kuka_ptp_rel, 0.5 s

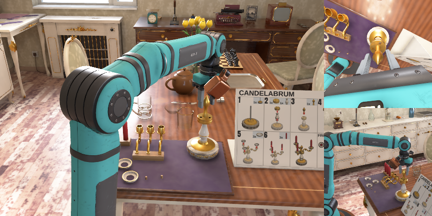R joints 54 4 92 0 84 115, 442 -515 232, 0 0 -100, 20 -98 0, 44. Camera -440 -2 730, 83 -31 -46, -35 -94 0

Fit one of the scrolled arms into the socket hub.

PTP_REL {A1 -0.09, A2 0.10, A3 -5.15, A4 -0.02, A5 5.12, A6 1.08}
